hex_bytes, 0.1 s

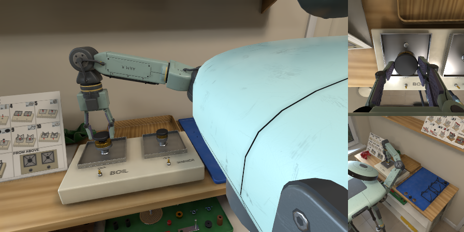R -262 296 577, 0 100 0, 98 0 20, 57. Base. Camera 443, -1 39 92, 100 4 0

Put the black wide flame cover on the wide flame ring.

7FF7FE818800800800914800800800
